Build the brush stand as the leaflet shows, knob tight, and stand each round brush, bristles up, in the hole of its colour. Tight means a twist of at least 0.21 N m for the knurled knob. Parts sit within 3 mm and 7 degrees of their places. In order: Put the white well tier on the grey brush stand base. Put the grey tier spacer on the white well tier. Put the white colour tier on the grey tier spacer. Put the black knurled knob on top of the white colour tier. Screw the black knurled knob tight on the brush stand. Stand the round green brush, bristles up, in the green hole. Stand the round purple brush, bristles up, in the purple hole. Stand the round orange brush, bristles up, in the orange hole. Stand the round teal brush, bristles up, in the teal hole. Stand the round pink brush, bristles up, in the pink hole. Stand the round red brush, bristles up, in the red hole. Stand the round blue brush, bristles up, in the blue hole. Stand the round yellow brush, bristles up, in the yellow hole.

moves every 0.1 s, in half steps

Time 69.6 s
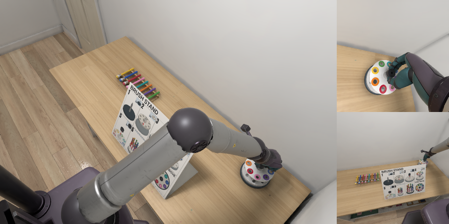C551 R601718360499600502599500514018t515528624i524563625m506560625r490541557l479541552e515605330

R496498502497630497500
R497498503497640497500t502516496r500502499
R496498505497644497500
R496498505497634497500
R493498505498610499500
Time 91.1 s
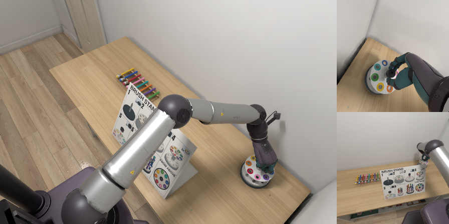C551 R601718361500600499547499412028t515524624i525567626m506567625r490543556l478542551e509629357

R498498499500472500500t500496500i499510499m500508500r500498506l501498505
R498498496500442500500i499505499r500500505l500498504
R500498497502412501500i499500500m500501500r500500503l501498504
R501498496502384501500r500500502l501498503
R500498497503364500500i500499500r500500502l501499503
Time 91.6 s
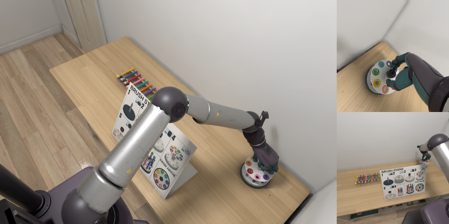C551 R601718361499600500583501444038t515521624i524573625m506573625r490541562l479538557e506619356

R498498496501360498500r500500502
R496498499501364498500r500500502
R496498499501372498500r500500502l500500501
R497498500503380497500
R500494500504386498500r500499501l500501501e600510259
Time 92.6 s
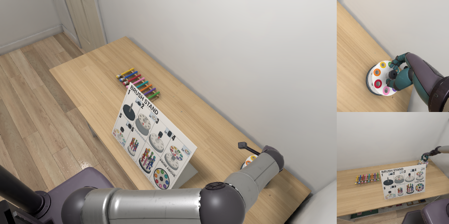C551 R600719362500600498553502585037t515521624i524573625m506573625r490540566l479539559e531620289

R506490492504362501500
R505494491504358501500
R500498490504370501500
R498500493505396504500
R494500495503428503500
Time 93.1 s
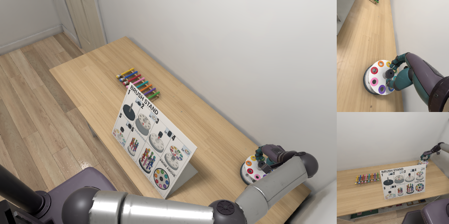C551 R602718361501600500473500596037t515521624i524573625m506573625r490540566l479539559e538647289

R494500495502458504500
hold
hold
R497498497500498500500
hold
hold
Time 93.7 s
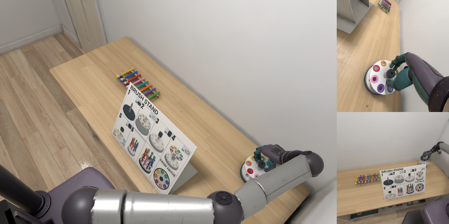C551 R601718361500600501461499592037t515521624i524573625m506573625r490540566l479539559e539651296

R497498500
Rt500504500i500495500m500495500
hold
Rt500504500i500495500m500495500
Rt500503500i500495500m500495500
Rt499503500i500495500m500495500
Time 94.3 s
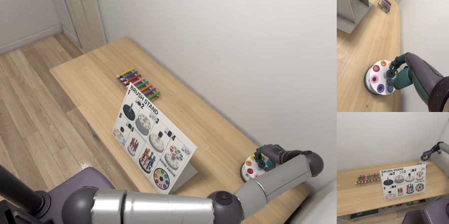C551 R601718361500600500461499592026t516525624i524567625m506567625r490540566l479539559e539651296

Rt499503500i500495500m500495500
Rt500501500i500499500m500495500
Rt500503499i499498499m500499499
Rt501509498i499495499m500497498r500500498l500500498
Rt501512497i499494498m500495497r500500497l501500497
R498498499500508500500r500500497
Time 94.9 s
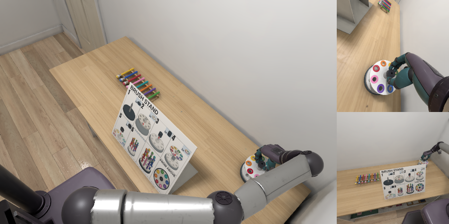C551 R601718361500600500461499592021t515528624i524564625m507563625r490540564l479539557e539651296

R498498499500522500500t501512497i499493498m499494498r500500497l501501498
R498498499500548500500r500500497l501500498
R498498499500580500500t501512497r500500497l500500498
R498498499500610500500r500500497l500500498
R497498497501630498500t501513497l500500498e467380430
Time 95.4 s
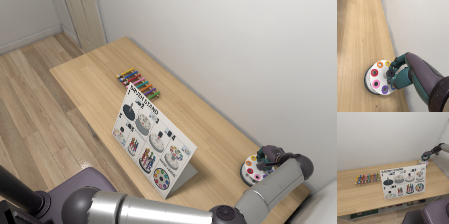C551 R601718361499600499503501600020t515528624i524563625m506561625r490540559l479540554e537644285

R496498499501636498500t501514496i498492497r500501497l500501498
R494500498503630497500t501515496m500495498l500501498
R494500498503618497500t502517496i498491498
R494500498503610497500i499492498r500501499l500501499
R497500497501606498500t505516496m500494498e427386704
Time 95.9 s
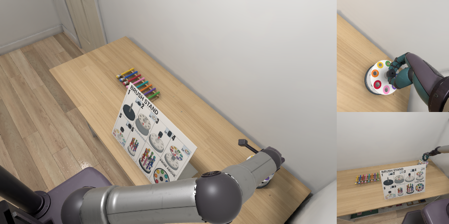C551 R601719361500600500575500566019t512529624i524563625m506562625r490541557l478541551e529615293

R497500497501606498500r499501499e417420726
R497500497500608500500
R497498497498612499500
R498498499498616499500t505514496i498489497m500492497r500502499e401528721
R499498502497626497500
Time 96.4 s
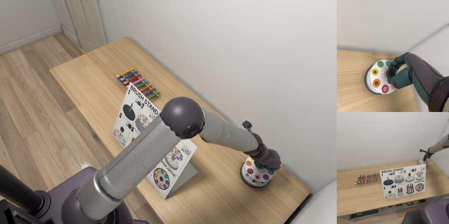C551 R601719360499600501600501499019t515529624i525564625m506562625r490543556l478542551e513606335

R499498502497638497500e432584661
R497498503495644496500m500495498
R496498505497642497500
R495498503496622499500
R495500503497596500500
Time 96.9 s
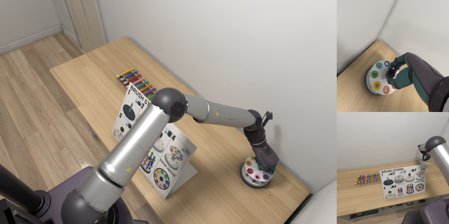C551 R601718360501600500562500422019t515528624i525562625m506560624r490543556l478542551e506622358

R495500503497562500500
Rt503517495i497492497
R496500502499514502500
hold
hold
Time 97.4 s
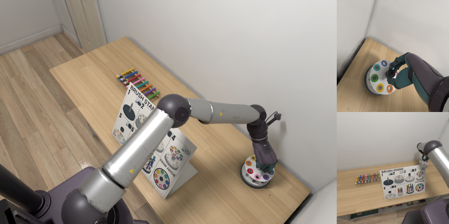C551 R601718360501600499545499411019t515528624i523564625m506561624r490543556l478542551e508630359

Rt503515496m501496499
Rt503511498i499492498m501498500
hold
Rt502511497m500497499
R500500500
hold
Ri498491497
R500500500t502513497i498490497m500495498
Rt503514496i498489497m500494498
R500500500t503515496
hold
Rt502510498i499493498m500496499
R500500500500496500500t500502500i500498500m500499500
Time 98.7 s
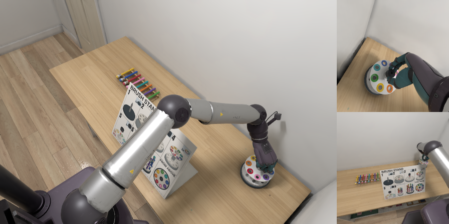C551 R601718360500600499545499411020t515528624i524564626m506562625r490543556l478542551e509630359

Rt500498500i500502500m500502500
Rt500497500i500504500m500504500
R500500500500492500500t500494500i499507500m500509500r500499501l500500501
R498500499500480500500t500493500i499508500m500511500r500498504l501498503
R500498497500458500500t500496500i500505500l501497504
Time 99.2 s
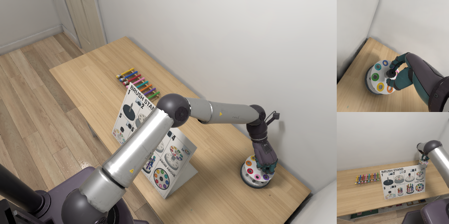C551 R601719361500600499551499414036t515522624i523573626m506573625r490542558l478540553e508629359

R498498496500426500500m500503500r500499506l501498506
R500496497501396498500m501499500
R500498497502372501500i500499499r500500502e494400441
R498498496502360501500m500499500r500500502l500500502
R497500497500364500500r500500502
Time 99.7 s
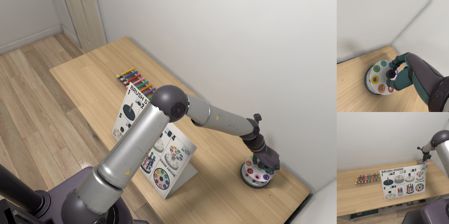C551 R601719360499600499595501469037t514521624i524572625m506573625r490541564l479539559e506614352

R496500499501370498500r500500502
R497498500503380497500
R500494500504386498500r500499501e598486274
R503490500504390498500e598522255
R506488499504390498500e591560254
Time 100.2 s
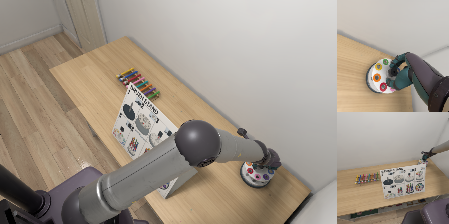C551 R600721361499600498589502545037t514521624i524572625m506573625r490540566l479539559e520606318

R506486499504390498500e580598268
R507484498504388498500e567630297
R508484496506378499500e557660340
R508486493506366499500e551676402
R505492491504360501500
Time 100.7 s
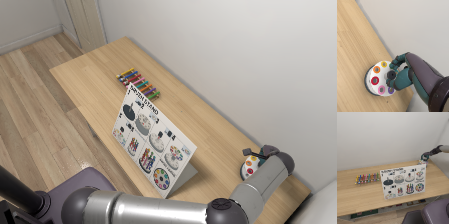C551 R601719362500600498530502595037t514521624i524572625m506573625r490540566l479539559e533629283

R503496490504360501500
R499500492503382503500
R495500493503408503500
R494500495502442504500
R494500495500468503500
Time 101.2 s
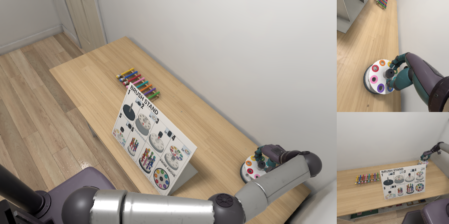C551 R602718361501600500465500594037t514521624i524572625m506573625r490540566l479539559e539649293

hold
hold
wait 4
R496498499
R496496499
R496496499
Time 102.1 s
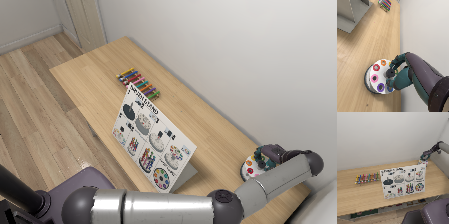C551 R601719361500600500461500592037t514521624i524572625m506573625r490540566l479539559e539651296

hold
hold
Rt501504500i500498500m500496500
Rt501505500i500496500m500495500
Rt500505500m500495500
Rt500504500i500496500m500495500
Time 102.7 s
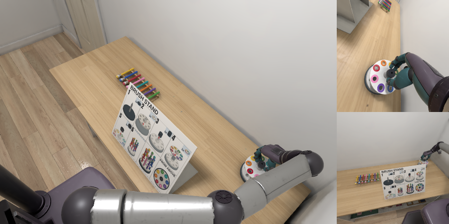C551 R601718360500600500461500592028t515525624i524569625m506568625r490540566l479539559e539651296

Rt500504500i500496500m500495500
Rt500504500m500495500
Rt500501500i500496500m500495500
Rt500502499i499500500m500499499
Rt501509498i499497499m500497498r500500499l500500499
Rt501516495i499495498m500494497r500500497l501500497
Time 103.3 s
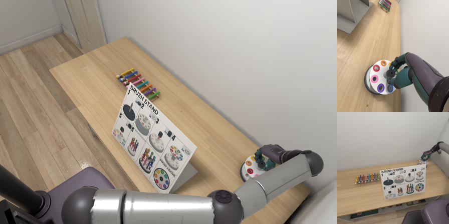C551 R601718361500600500461500592021t515528624i523566625m506563625r490540565l479539559e539651296

Rt501517495i499493498m500493497
R497498500500512500500i499492498m500492497r500500497l501501497
R497498500500530500500r500500497l501501497
R497498500500562500500
R496498499501592498500r500500497l500500498
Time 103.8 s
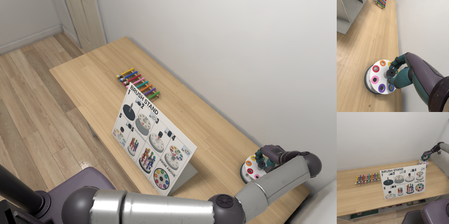C551 R601719360500600499473501596019t515530624i524565625m506563625r490540561l479540555e538648291

R496498499501620498500e472400410
R496498499501636498500t502516495r500501497l500500498
R494498501503636500500
R493500499503626500500
R493500499503616500500i499494498r499501499l500501499
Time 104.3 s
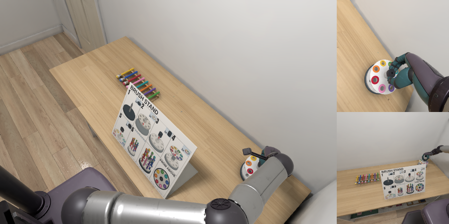C551 R601719360499600499552502585019t513529624i523564625m506562625r490541557l479540552e532624284

R494500498501612498500
R496500499501610498500t506516495r500501499l500501499e421398722
R496498499500610497500e410436736
R497498500500612497500
R497498500498614499500t505515496i499492498r499502499l500501500
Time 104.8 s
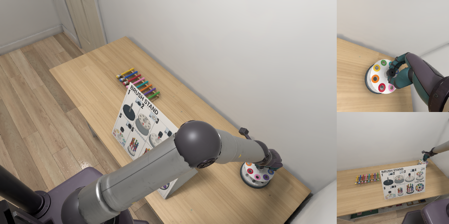C551 R601719360498600501596501528019t514531623i524566625m506563625r490542556l478541551e518605322

R499496502497622497500
R499496504497634497500
R499496504497642497500
R498498506497644497500
R498498506496632499500
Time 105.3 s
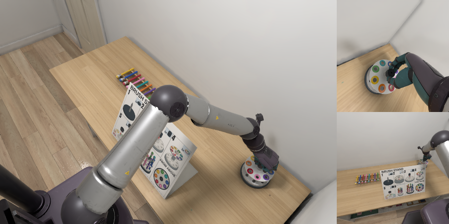C551 R601719360499600502584502445019t516529624i524564624m506561624r489543556l478542551e505617354

R496498505497606500500
R496498505497576500500
Ri499494499m499495498
hold
R499498502499508502500
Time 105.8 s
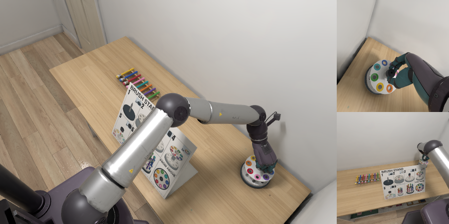C551 R600718360500600501546500411019t515530624i524565625m506562625r489543556l478542551e508629359

hold
hold
hold
R498500499500496500500t502510498i499495499m500496499
R500500500500494500500t500502500i500499500m500499500
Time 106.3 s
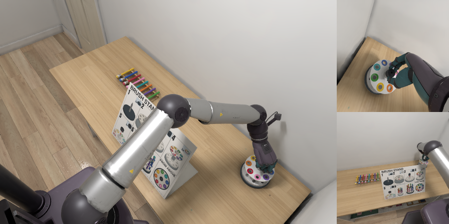C551 R601718360500600500545500411019t515529624i524565625m505562625r489543556l478542551e508630359

Rt500498500i500502500m500502500
R498500499500494500500t500496500i500504500m500504500
R498500499500482500500t500493500i500508500m500510500r500499501l500499501
R498498499500464500500t500493500m500510500l500500503
R500498497500432500500i500503500m501506500r500498506l500499504
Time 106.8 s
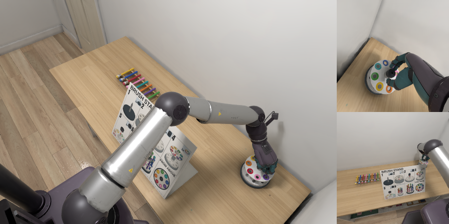C551 R601719360500600500556500417036t515522624i524573626m505573625r490542557l478542553e507628359

R500498497500402500500r500499504l501498506
R500498497500376500500r500499506e494404447
R498500496500362500500r500499505l501500502
R497500497500360500500l501500502
R496500499503366500500
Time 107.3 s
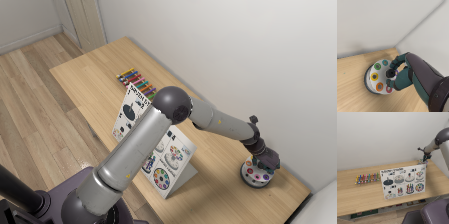C551 R601719360498600499599502483038t514520624i524573626m506573625r490540565l479540559e507611348

R497498500503374500500r500500501
R499494502504380498500l500499501e599484274
R502490501503384497500
R504488501505388497500e590562256
R507486501505390497500e581602267
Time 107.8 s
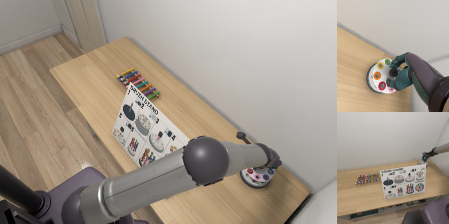C551 R600720361498600498582503558038t514520624i524573626m506573625r490540566l478539560e524608309

R508484499507392498500
R508484496506382499500
R508486493506370499500
R505492491504360501500
R502496491504360501500
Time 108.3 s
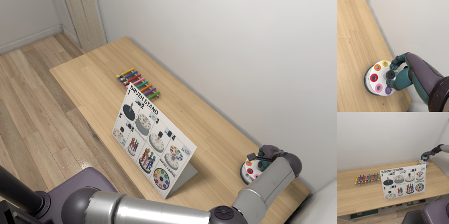C551 R601718361500600498513502599038t514520624i524573626m506573625r490540566l478539560e535635282

R499500492504378501500
R497500495503404503500
R494500495503438503500
hold
hold
